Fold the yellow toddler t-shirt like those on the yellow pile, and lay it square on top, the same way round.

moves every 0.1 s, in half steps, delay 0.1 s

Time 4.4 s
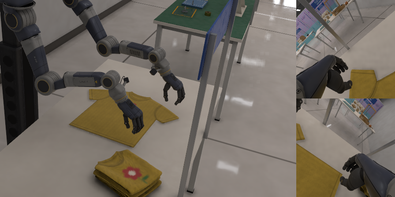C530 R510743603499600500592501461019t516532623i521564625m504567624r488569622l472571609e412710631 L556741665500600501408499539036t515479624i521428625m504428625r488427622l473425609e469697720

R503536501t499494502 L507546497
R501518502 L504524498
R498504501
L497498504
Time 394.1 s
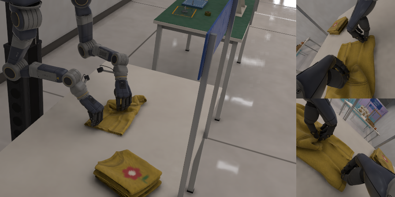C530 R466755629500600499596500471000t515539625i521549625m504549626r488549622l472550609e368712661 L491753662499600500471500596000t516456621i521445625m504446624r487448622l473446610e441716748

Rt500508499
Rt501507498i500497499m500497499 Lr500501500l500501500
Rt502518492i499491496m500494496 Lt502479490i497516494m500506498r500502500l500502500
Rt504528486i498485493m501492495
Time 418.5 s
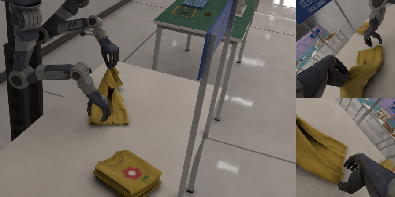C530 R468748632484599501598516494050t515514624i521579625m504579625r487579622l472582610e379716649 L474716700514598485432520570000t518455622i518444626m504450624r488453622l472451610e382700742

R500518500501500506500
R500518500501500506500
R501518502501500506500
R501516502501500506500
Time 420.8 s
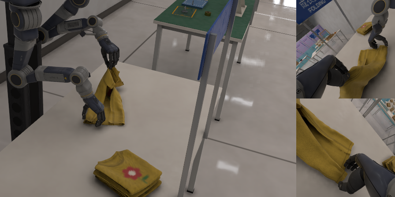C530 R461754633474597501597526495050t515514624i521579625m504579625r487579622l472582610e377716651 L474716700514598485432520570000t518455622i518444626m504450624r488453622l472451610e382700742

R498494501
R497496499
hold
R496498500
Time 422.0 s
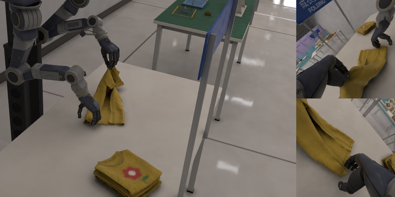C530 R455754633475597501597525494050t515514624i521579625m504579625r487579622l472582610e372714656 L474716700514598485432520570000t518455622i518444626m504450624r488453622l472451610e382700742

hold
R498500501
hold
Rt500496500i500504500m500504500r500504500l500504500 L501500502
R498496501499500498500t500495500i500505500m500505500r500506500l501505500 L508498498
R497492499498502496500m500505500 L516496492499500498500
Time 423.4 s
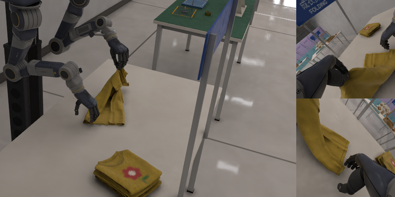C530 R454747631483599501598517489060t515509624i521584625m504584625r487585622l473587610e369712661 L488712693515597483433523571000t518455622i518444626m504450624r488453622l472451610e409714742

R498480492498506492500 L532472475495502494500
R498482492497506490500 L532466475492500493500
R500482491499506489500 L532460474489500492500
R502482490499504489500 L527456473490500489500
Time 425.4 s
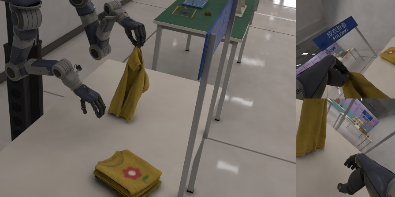C530 R465734616513599496596486475060t515509624i521584625m504584625r487585622l473587610e371713661 L507670669539583460442556559000t518455622i518444626m504450624r488453622l472451610e459711738

hold
hold
hold
R498498501
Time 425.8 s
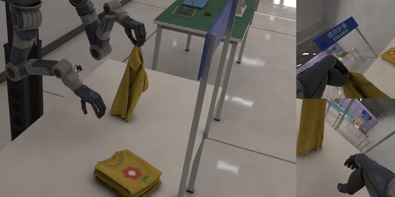C530 R465734616514599496596486474060t515509624i521584625m504584625r487585622l473587610e371713661 L507670669539583460442556559000t518455622i518444626m504450624r488453622l472451610e459711738

hold
hold
hold
hold
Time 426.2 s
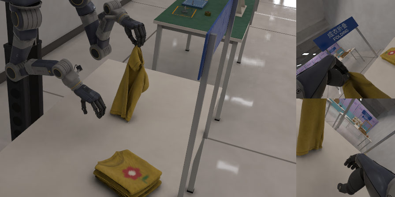C530 R466734616514599496596486474060t515509624i521584625m504584625r487585622l473587610e371713661 L507670669539583460442556559000t518455622i518444626m504450624r488453622l472451610e459711738

hold
L496490502500504500500
L498482501499508498500
L498476501496510497500
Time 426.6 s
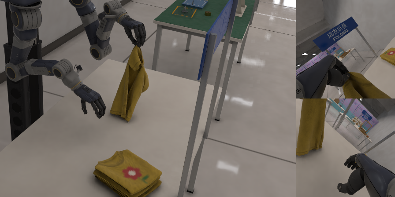C530 R465734616514599496596486474060t515509624i521584625m504584625r487585622l473587610e371713661 L507669669538583459443556560000t518455622i518444626m504450624r488453622l472451610e461710737

L497470499496512497500
L497464499496514497500
L497462499496516497500
L496460497496516497500
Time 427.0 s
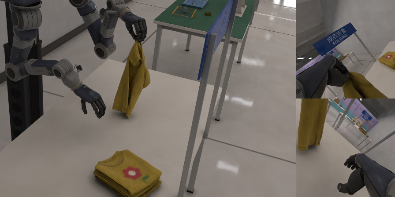C530 R466734616514599496596486474060t515509624i521584625m504584625r487585622l473587610e371713661 L507662668535581453450559564000t518455622i518444626m504450624r488453622l472451610e468707737

L496460497496516497500
L497460499494518496500
L497462499494516496500
L497464499496514497500
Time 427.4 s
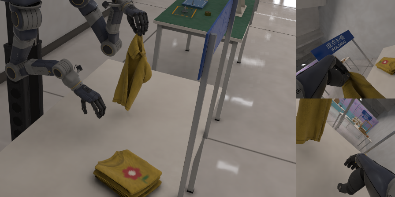C530 R466734616514599496596486474060t515509624i521584625m504584625r487585622l473587610e371713661 L506654668531579446460562568000t518455622i518444626m504450624r488453622l472451610e475702737

L497468499496514497500e529478506
L497474499497510499500
L497480499497508499500
hold
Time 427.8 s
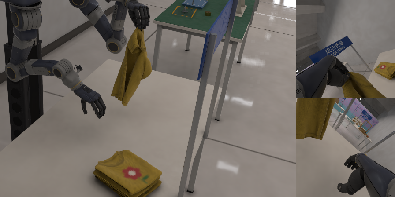C530 R466734616514599496596486474060t515509624i521584625m504584625r487585622l473587610e371713661 L506647667527577442467564570000t518455622i518444626m504450624r488453622l472451610e480698737

hold
L496498502
hold
hold
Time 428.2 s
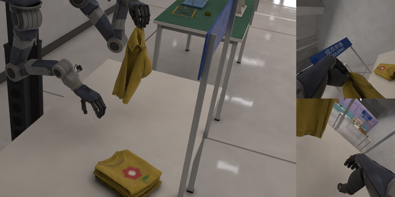C530 R466734616514599496596486474060t515509624i521584625m504584625r487585622l473587610e371713661 L506646667526577441468564570000t518455622i518444626m504450624r488453622l472451610e480697737

hold
hold
hold
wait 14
R503498505506500499500t500505500i500496500m500497500r501497500l500498500
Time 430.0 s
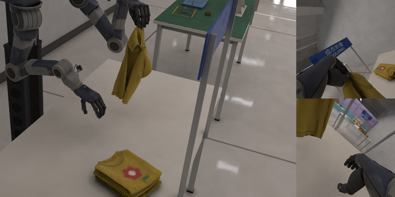C530 R466734616514599496596486474060t515509624i521584625m504584625r487585622l473587610e371713661 L506646667526577441468564570000t518455622i518444626m504450624r488453622l472451610e480697737

R507496510513500498500t500514500i500488500m500488500r501488500l500490500
R510494515518502496500i500488500l499490500
R513492518520502495500t500511500i500489500m500488500r500488500l499491499
R514492520524500495500t501505499i500497499m500499499l500494499
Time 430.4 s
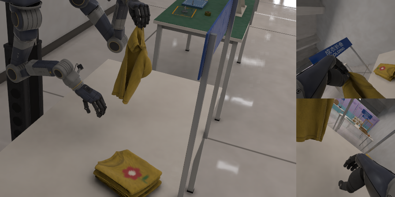C530 R468733619516599506595487472037t515521624i521573625m504574625r488575622l473577610e373714659 L506647667526577441468564570000t518455622i518444626m504450624r488453622l472451610e480697737

R518492523527502496500t500499500i500498500m500497500l500499500
R520492523529502495500t501502500i500497500l500497500
R522492527532502493500t501513497i500491499m500494499
R521492530534502492500t500502500i500499500m500499500
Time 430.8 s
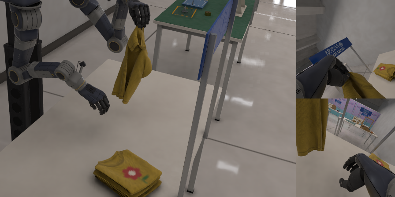C530 R473731625520594526594489468031t515524624i521569625m504570625r488570622l472573609e377716655 L506646667526577441468564570000t518455622i518444626m504450624r488453622l472451610e480697737

R521492530534502492500t501511498i500495499m500496499
R523494529534502492500t499493502i500504501m500501501
R525492528534502492500
R523492529532502493500
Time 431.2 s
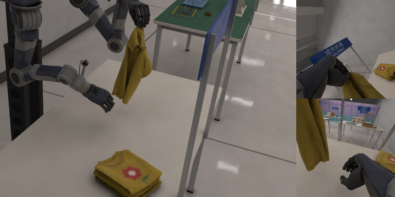C530 R478729632526583549593492464022t515530623i521566625m504567625r488570622l472571609e379716653 L506646667526577441468564570000t518455622i518444626m504450624r488453622l472451610e480697737

R520494528532502493500
R519496526530502494500t500499500
R519494524529502495500
R516494523524502495500
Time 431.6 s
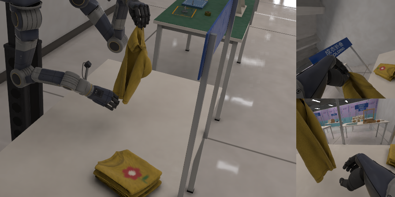C530 R484728639530568567592497462029t515525624i521568625m504569625r488570622l472571609e380716652 L506646667526577441468564570000t518455622i518444626m504450624r488453622l472451610e480697737

R512496521522502496500
R511498517518502496500
R508496512513502496500
R502498508508500498500
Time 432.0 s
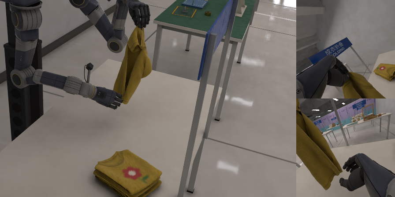C530 R487726643533555576592499460029t515525624i521568625m504569625r488570622l472571609e380716652 L506647667526577441468564570000t518455622i518444626m504450624r488453622l472451610e480697737

hold
R498498501
hold
hold
hold
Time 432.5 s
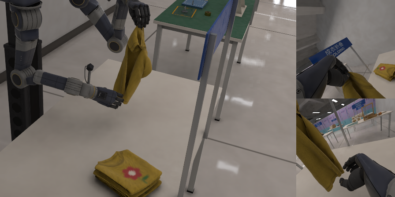C530 R488726644534553578592500460029t515525624i521568625m504569625r488570622l472571609e380716652 L506646667526577441468564570000t518455622i518444626m504450624r488453622l472451610e480697737

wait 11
R499500503
R502500508
R503500512
R503502514
R503502516
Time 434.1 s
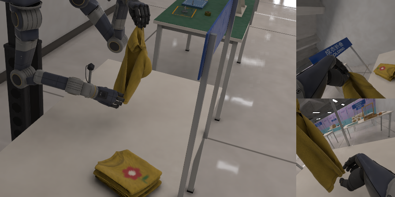C530 R489726646534553578592500460029t515525624i521568625m504569625r488570622l472571609e380716652 L506647667526577441468564570000t518455622i518444626m504450624r488453622l472451610e480697737

R506500517
R506500517
R506502517
R503502516
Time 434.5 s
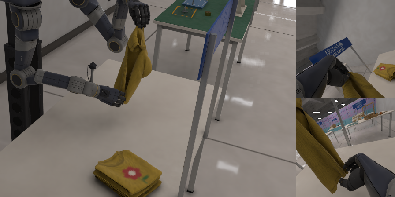C530 R490727650534553578592500460029t515525624i521568625m504569625r488570622l472571609e379716651 L506646667526577441468564570000t518455622i518444626m504450624r488453622l472451610e480697737

R503500514
R503500512
R502500508
R500500504
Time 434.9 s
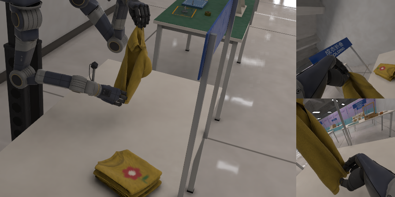C530 R492727652533553578592500460029t515525624i521568625m504569625r488570622l472571609e379716651 L506646667526577441468564570000t518455622i518444626m504450624r488453622l472451610e480697737

hold
hold
hold
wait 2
R496498500
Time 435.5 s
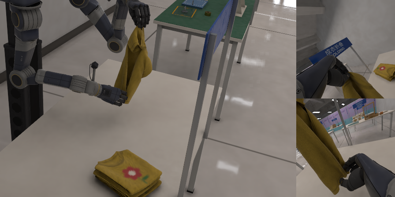C530 R492727652534553578592500460029t515525624i521568625m504569625r488570622l472571609e379716651 L506646667526577441468564570000t518455622i518444626m504450624r488453622l472451610e480697737

hold
hold
hold
hold
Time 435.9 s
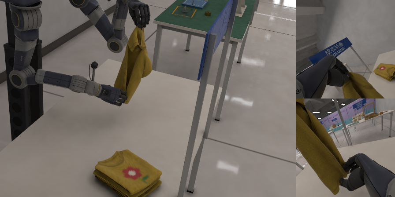C530 R491727652534553578592500460029t515525624i521568625m504569625r488570622l472571609e379716651 L506646667526577441468564570000t518455622i518444626m504450624r488453622l472451610e480697737

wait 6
R497500504
R497500508
R496500511
R495500509
R496500506
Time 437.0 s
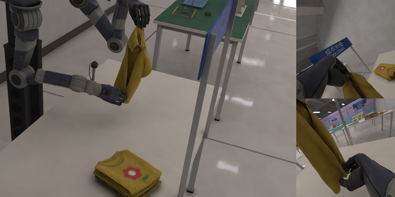C530 R491727654534553578592500460029t515525624i521568625m504569625r488570622l472571609e378716652 L506646667526577441468564570000t518455622i518444626m504450624r488453622l472451610e480697737

L497498499
hold
hold
hold
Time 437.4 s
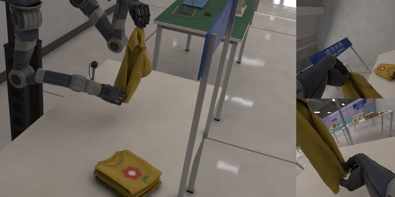C530 R491728655534553578592500460029t515525624i521568625m504569625r488570622l472571609e378716652 L506646667526577441468564570000t518455622i518444626m504450624r488453622l472451610e480697737

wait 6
Rt500502500i500498500m500498500r500497500l500498500
Rt500505500i500495500m500495500r500494500l500495500
R500500500i500495500m500495500l500495500
Rt500504500i500495500m500495500r500494500l500495500
Rt500504500i500495500m500495500r500494500l500495500
Rt500504500i500495500m500495500r500494500l500495500
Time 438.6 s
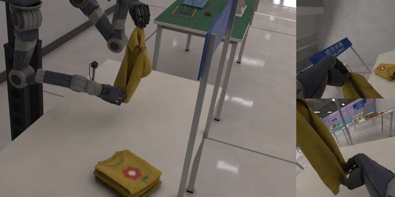C530 R491728654534553578592500460018t515530624i521563626m504563625r488563622l472566609e378716652 L506646667526577441468564570000t518455622i518444626m504450624r488453622l472451610e480697737

Rt500504500i500494500m500495500r500494500l501495500
Rt500504500i500494500m500495500r500494500l501495500
Rt500504500i500494500m500495500r500494500l500495500
Rt500504500i500494500m500494500r500494499l500495500
